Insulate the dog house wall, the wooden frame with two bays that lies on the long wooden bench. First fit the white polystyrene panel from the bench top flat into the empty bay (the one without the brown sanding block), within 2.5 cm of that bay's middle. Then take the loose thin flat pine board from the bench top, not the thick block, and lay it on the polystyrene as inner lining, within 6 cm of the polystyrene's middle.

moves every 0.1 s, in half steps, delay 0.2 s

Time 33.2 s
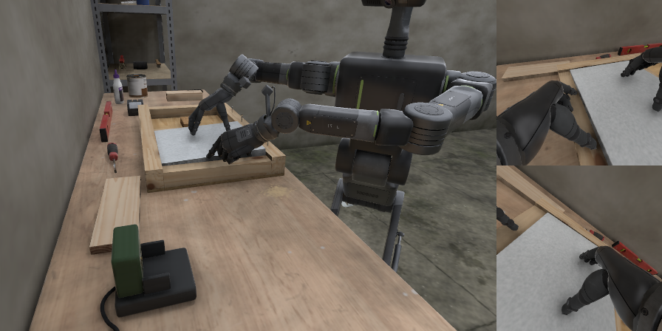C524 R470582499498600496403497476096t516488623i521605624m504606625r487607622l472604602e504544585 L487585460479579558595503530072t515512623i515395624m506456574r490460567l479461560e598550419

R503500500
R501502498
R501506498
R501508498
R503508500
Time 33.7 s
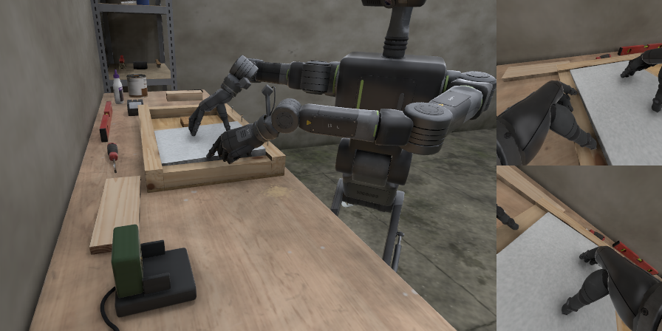C524 R470582499498600496403497476096t516488623i521605624m504606625r487607622l472604602e504544585 L487585460479579558595503530072t515512623i515395624m506456574r490460567l479461560e598550419

R503508500
R501508498
R501508498
R501508498
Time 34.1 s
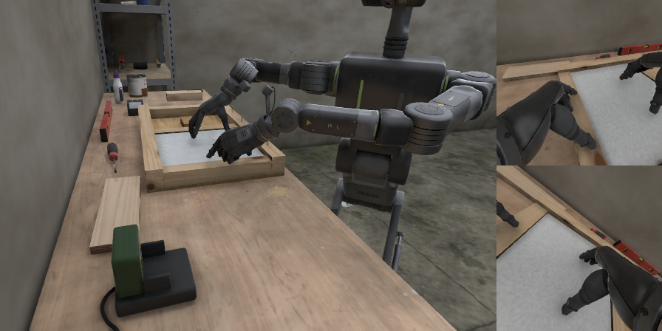C524 R471584499498600496403497475096t515488623i521605624m504606625r487607622l472604602e504544586 L487585460479579558595503530072t515512623i515395624m506456574r490460567l479461560e598550419

R503508500
R503508500
R502508497
R502508497
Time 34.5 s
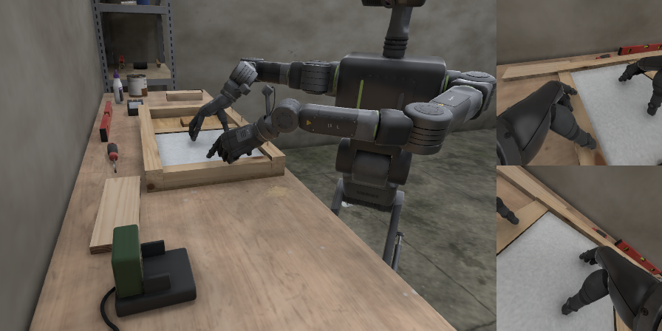C524 R471587499498600496403497476096t515488623i521605624m504606625r487607622l472604602e504544586 L487585460479579558595503530072t515512623i515395624m506456574r490460567l479461560e598550419

R501508498
R503506500
R503504500
hold
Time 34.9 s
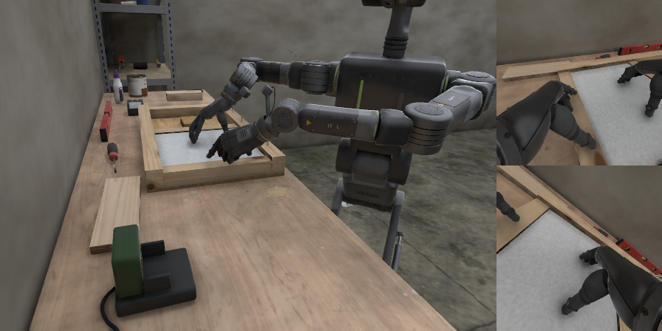C524 R471589499498600496403497475096t515488623i521605624m504606625r487607622l472604602e504543586 L487585460479579558595503530072t515512623i515395624m506456574r490460567l479461560e598550419

hold
hold
R498490493 L505492496
R495480486 L512484491500498500500
R488464473 L519472482500494500500e515474481
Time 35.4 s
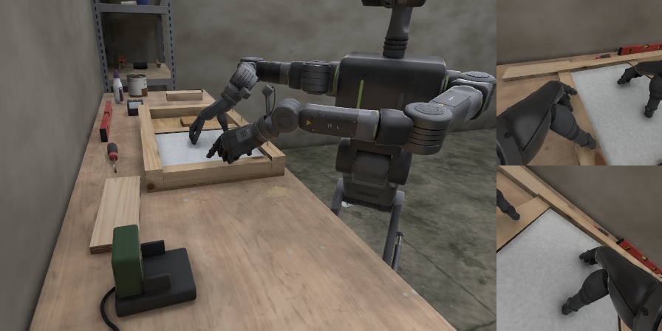C524 R471589499498600496403497476096t515488623i521605624m504606625r487607622l472604602e504543586 L487585460479579558595503530072t515512623i515395624m506456574r490460567l479461560e598550419

R482454458502498501500 L528464474500492500500e525466471
R473452441504498501500 L540460465502488501500
R464458426 L549464457500486500500
R458472414504500501500 L556470450500484500500
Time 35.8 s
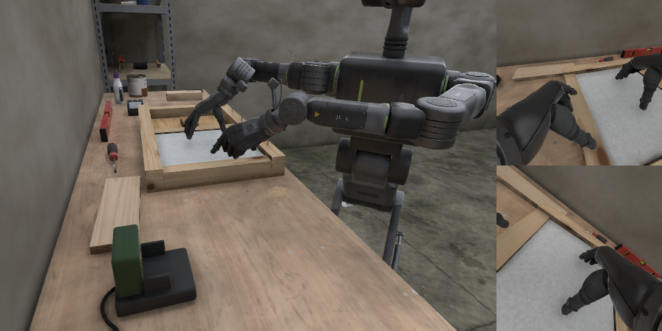C524 R468583494498600496403497475096t515488623i521605624m504606625r487607622l472604602e499543581 L491580457477579557594503534072t515512623i515395624m506456574r490460567l479461560e601546415

R454484406504500501500 L562476447501482498500
R454490403504500501500 L563480445501480498500e563476461
R454492403504498501500 L562480447500480500500e559476467
R454494403504498501500 L559482450500482500500e558482471
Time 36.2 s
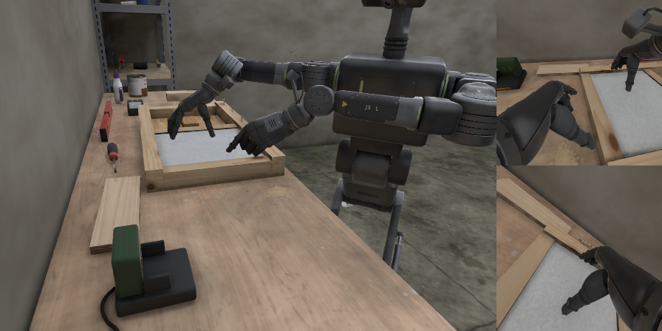C524 R458577475498600500403498475096t515488623i521605624m504606625r487607622l472604602e485540562 L503574446469579554588503547072t515512623i515395624m506456574r490460567l479461560e613540405

R452494405503500502500 L556484455500484500500e554488476
R451498404503500502500e480484401 L548486461500486500500
R452502405503500502500e489486397 L540488468500490500500
R451502404503498502500e494494397 L534490473500492500500
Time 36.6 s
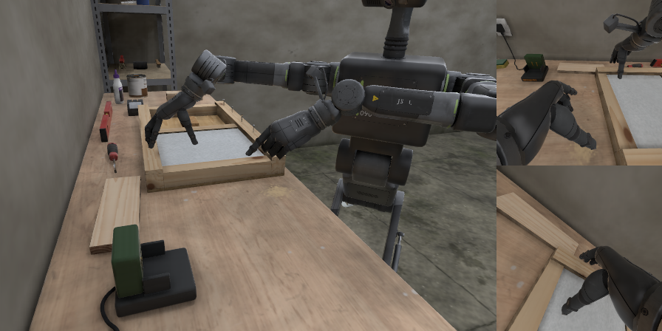C524 R447576454498600504403499474096t515488623i521605624m504606625r487607622l472604602e477538540 L514570435462578549581503558072t515512623i515395624m506456574r490460567l479461560e626536399

R452506405503498502500e501498397 L530492475500492500500
R450508405503498502500e509496391 L530494478501490498500
R451504406503500502500 L530488478500490500500
R455510412503500502500 L529492479500492500500
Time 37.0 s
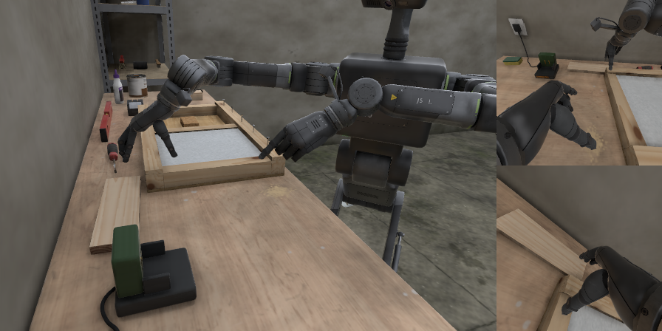C524 R438578437499600507404501473096t515488623i521605624m504606625r487607622l472604602e476536518 L520570429459578547578503563072t515512623i515395624m506456574r490460567l479461560e634536396

R462518422502500504500 L526496482500494500500
R468530440 L518496486500496500500
R478542463500500503500 L513496493500498500500
R486550482 L507496498500498500500
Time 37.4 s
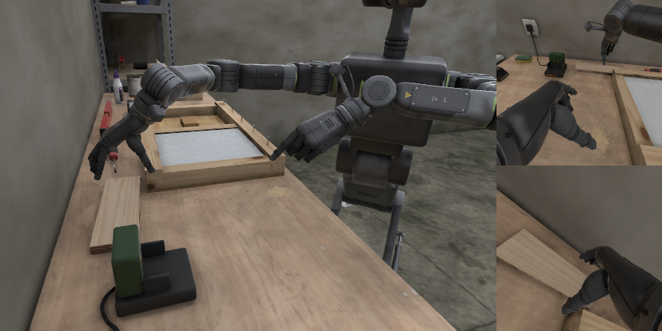C524 R428581416498600510404501473096t516488623i521605624m504606625r487607622l472604602e481536494 L526568424456578544573503568072t515512623i515395624m506456574r490460567l479461560e640535394

R495550494
R498536499
R500520500
R503506500
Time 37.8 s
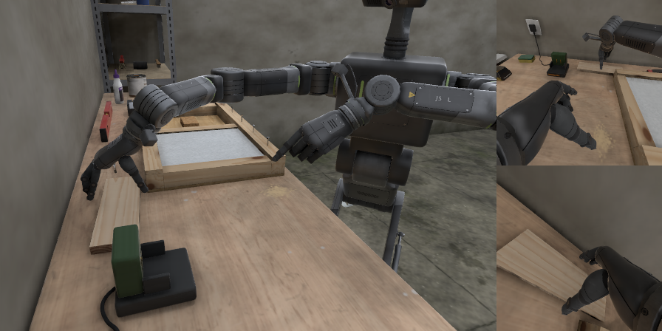C524 R425591412498599510404501473096t516488623i521605624m504606625r487607622l472604602e485541486 L526568423456578544572503569072t515512623i515395624m506456574r490460567l479461560e641535394

R504500501
hold
hold
hold
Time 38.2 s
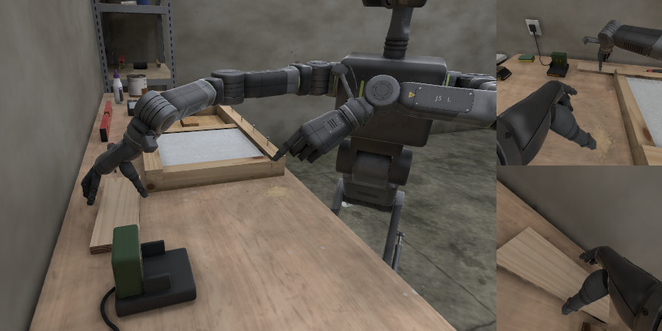C524 R425594412498599510404500473096t516488623i521605624m504606625r487607622l472604602e485543485 L526568423456578544573503569072t515512623i515395624m506456574r490460567l479461560e641535394

hold
R503496502 L503498502
R504496505 L504498505
hold
L503498502
hold
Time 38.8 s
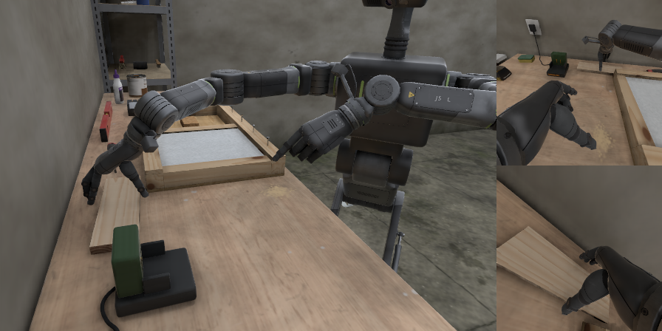C524 R425594412498599510404500473096t516488623i521605624m504606625r487607622l472604602e485543486 L527568423456578544573503569072t515512623i515395624m506456574r490460567l479461560e641535394

hold
R504502501
R503512502
R502522501
R500526500
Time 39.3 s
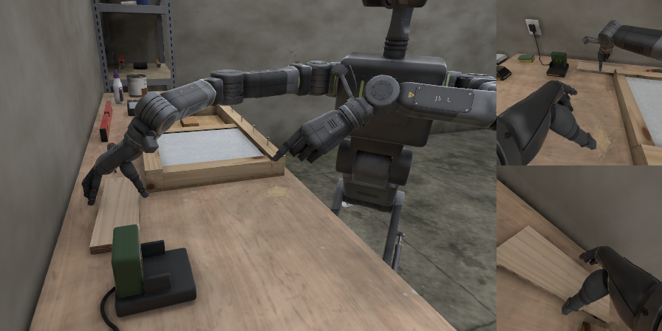C524 R425595412498599510404500473096t516488623i521605624m504606625r487607622l472604602e485543486 L527568424456578544573503569072t515512623i515395624m506456574r490460567l479461560e641535394

R502524501
R503518502
hold
R502500501
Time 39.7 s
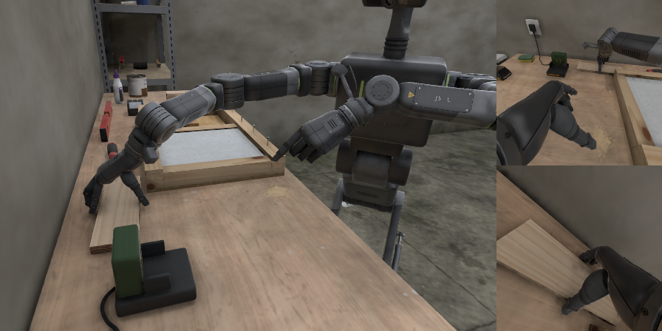C524 R425600412498599510404501473096t516488623i521605624m504606625r487607622l472604602e485546485 L527568423456578544573503569072t515512623i515395624m506456574r490460567l479461560e641535394

hold
Rt499505501i500495501m500494500r500495500l500496502
Rt499511501i500489501m500489500r500489500l500492504
Rt500513501i500488501m500488500r500488500l500492504
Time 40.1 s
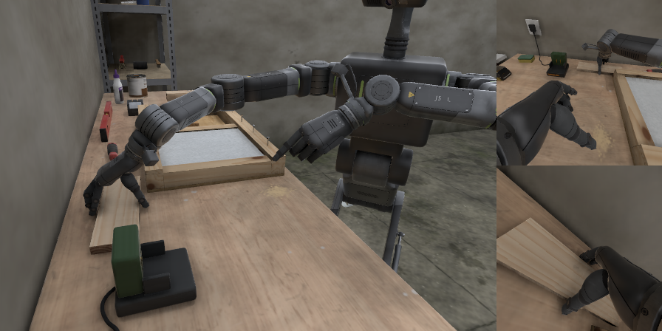C524 R424601412498599510404500473096t516488623i521605624m504606625r487607622l472604602e485546485 L527568424456578544573503569072t515512623i515395624m506456574r490460567l479461560e641535394

Rt501501501i500490500m500488500r500488500
Rt501519505i499493502m500498500r500498500
R504498501t501539505i499485502m500495500r500496501
Rt501557499i499479502m500493500r500498500
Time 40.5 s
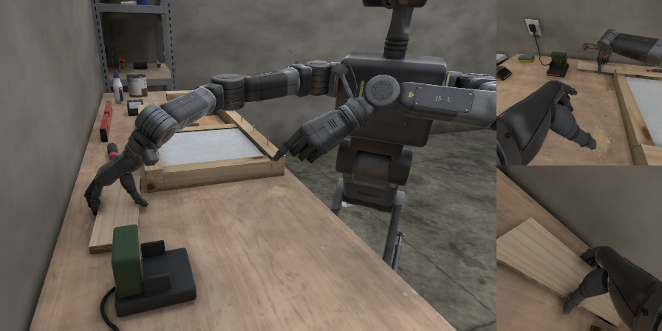C524 R424601412498599510404501472092t515490622i521597625m504597625r487597621l472596606e486546485 L527568424456578544573503569072t515512623i515395624m506456574r490460567l479461560e641535394

Rt500550498i500474502m500488500r501493501
R502492501t500548496i500471501m501485500l500499501
R502486501t500546496i500469501m501484500r501490501
R502470501r501491501e501480498
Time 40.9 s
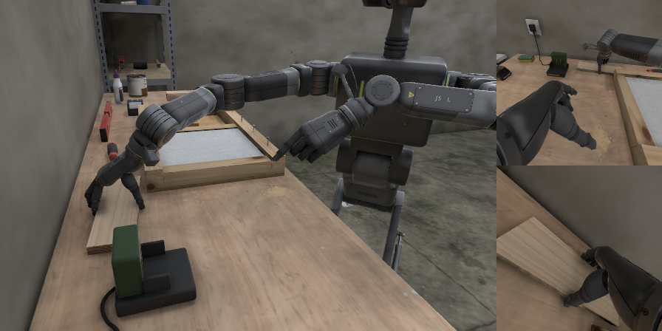C524 R425601412497599510404500473085t516499626i521599626m504599625r487598621l472596607e485546485 L527568424456578544573503569072t515512623i515395624m506456574r490460567l479461560e641535394

R504450501t499546496
R504432501
R504422501
R503420502
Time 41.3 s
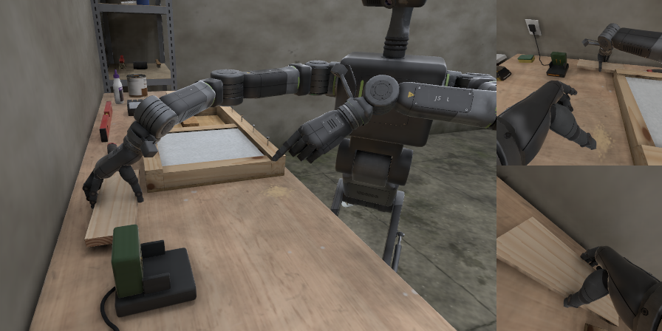C524 R424595412498599510404500473085t516498625i521598626m504598625r488598622l472593608e485543486 L526568424456578544573503569072t515512623i515395624m506456574r490460567l479461560e641535394

R504428501
R504444501
R504460501
R503478502
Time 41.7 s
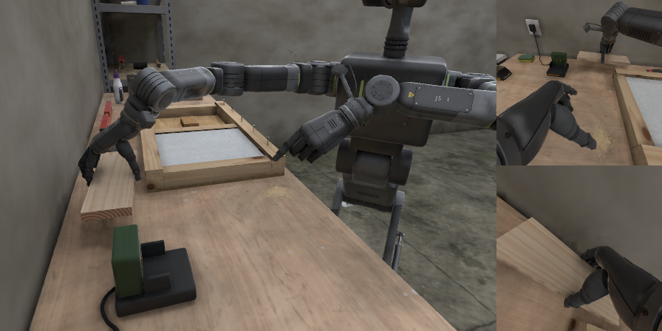C524 R425582412498599510404500473085t515498625i521598626m504598625r488598622l472593608e485537486 L527568424456578544573503569072t515512623i515395624m506456574r490460567l479461560e642535394

hold
hold
hold
R507492508502496501500
R512488517502490501500t499545496
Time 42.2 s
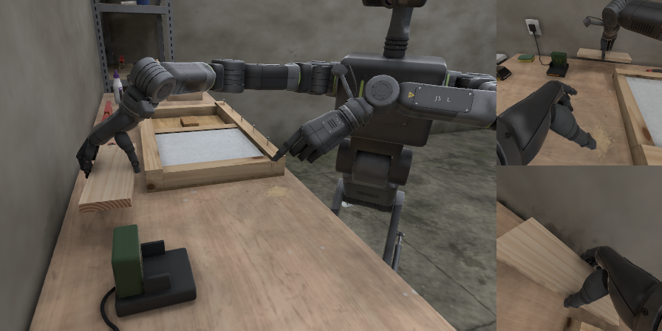C524 R425577412498599510404500473085t515498625i521598626m504598625r488598622l472593608e485535485 L526568423456578544573503569072t515512623i515395624m506456574r490460567l479461560e641535394

R517484533499482502500
R523480548498476499500
R529480560498470499500e468496599
R537480567500466500500
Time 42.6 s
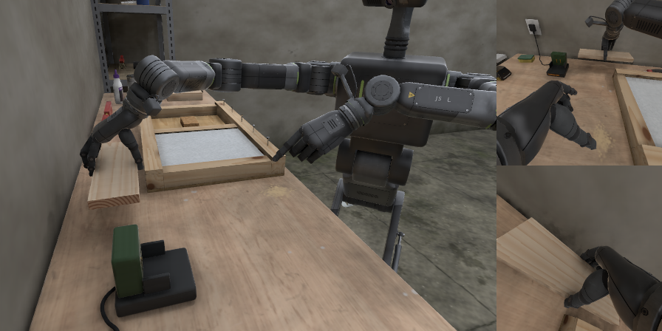C524 R426576414496599510405500468084t515498625i521597626m504598625r488598622l472593608e482535492 L527568423456578544573503569072t515512623i515395624m506456574r490460567l479461560e641535394

R540486569500464500500
R538488568501462498500
R536492568501462498500
R536496568500462497500
